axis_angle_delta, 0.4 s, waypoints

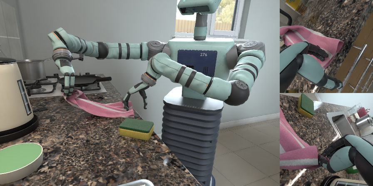R 604 -360 102, 12 -5 -99, 54 84 2, 0, tips 14 35 102, 17 49 104, 4 48 104. L 415 -185 15, -2 5 -100, -44 89 6, 61, tips 13 -2 105, 18 -76 105, 3 -76 105. Camera 1005 99 266, -87 -40 -28, -42 91 2

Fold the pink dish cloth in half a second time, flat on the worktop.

right position: 1.1 -1.3 -4.4; rotation: -0.01 0.02 1.00 6.3; thumb: 0.0 0.8 -0.3; index: 0.0 -0.8 -0.3; middle: 0.0 -0.2 -0.2
left position: 0.0 0.1 -0.3; rotation: 0.78 0.61 0.14 0.7; gripper: 6.0; thumb: 0.0 0.0 0.0; index: 0.0 0.0 0.0; middle: 0.1 0.3 0.1
